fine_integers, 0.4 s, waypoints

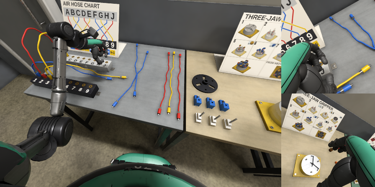R 297 -500 422, 1 0 -100, 86 -51 1, 96, tips 15 -12 123, 21 106 124, 4 106 125, -13 107 122, -28 104 102. L 571 233 120, -2 -20 -98, -99 12 -1, 14, tips 17 -26 106, 17 -67 108, 7 -44 74, -10 -40 66, -22 -39 59. Base. Head 5 48. Camera 127 7 473, 57 6 -82, 8 -100 -1
29670,-50028,42236,27238,15579,95,9600,1496,-1205,12306,2110,10566,12424,396,10633,12532,-1254,10669,12162,-2814,10436,10223,57099,23297,12017,19798,-22382,2098,1403,1690,-2645,10613,1738,-6743,10765,661,-4351,7379,-956,-4027,6558,-2174,-3901,5907,0,0,0,835,8416

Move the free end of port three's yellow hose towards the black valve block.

29645,-50049,42227,27240,15582,104,9600,1492,-1200,12307,2112,10562,12425,393,10631,12533,-1256,10666,12164,-2816,10434,10224,53958,14976,6857,20117,-19205,4725,1401,1688,-2647,10613,1689,-6739,10704,662,-4351,7389,-958,-4019,6554,-2159,-3902,5917,5,5,-2,835,8403
